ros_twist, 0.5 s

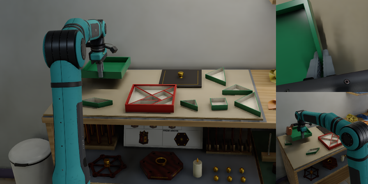R 752 288 883, 0 0 -100, -97 -25 0, 7. Camera -607 -612 1556, 80 42 -43, 43 -90 -6

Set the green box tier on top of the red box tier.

twist: {linear: {x: 0.000, y: 0.000, z: 0.012}, angular: {x: 0.00, y: 0.00, z: 0.00}}
gripper: {position: 0.000}
